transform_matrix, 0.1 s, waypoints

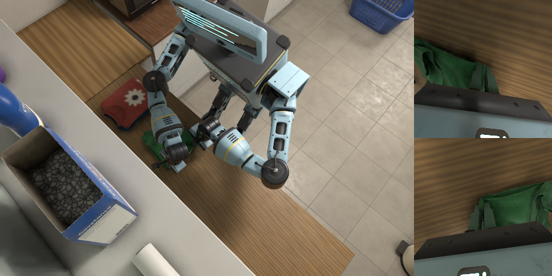R 539 71 923, 12 -23 -96, -8 -97 23, 7. L 387 82 920, 18 -24 -96, 8 97 -23, 9. Base. Camera 713 442 2134, -29 -26 -92, -69 72 2
right matrix: 0.990 -0.077 0.118 0.539 -0.048 -0.971 -0.235 0.071 0.133 0.227 -0.965 0.923; gripper: 0.007
left matrix: -0.981 0.080 0.176 0.387 0.037 0.971 -0.237 0.082 -0.190 -0.226 -0.956 0.920; gripper: 0.009
base: 0.000 0.000 0.000

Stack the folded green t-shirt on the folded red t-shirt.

right matrix: 0.990 -0.080 0.119 0.540 -0.050 -0.971 -0.234 0.070 0.135 0.226 -0.965 0.920; gripper: 0.004
left matrix: -0.982 0.080 0.170 0.388 0.038 0.971 -0.236 0.082 -0.184 -0.225 -0.957 0.918; gripper: 0.007
base: 0.001 0.000 0.000
